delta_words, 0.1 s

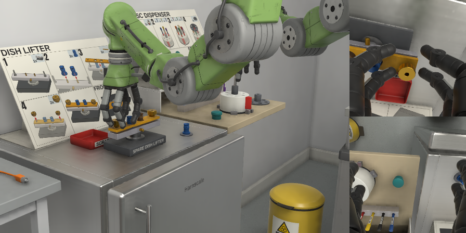R 216 250 1422, 0 100 0, -53 0 -85, 126, tips 18 -74 147, 18 74 147, -18 74 147, -18 -74 147. L -134 326 1141, 1 100 -1, -46 0 -89, 32, tips 18 24 146, 18 -24 147, -18 -25 146, -18 24 146. Base. Camera 422, 0 27 96, 100 -1 0

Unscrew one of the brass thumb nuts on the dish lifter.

R right 0 tipaway 0 L left 2 up 2 near 1 cw 9t500501500i500500500m500500500r500500500 B500500500
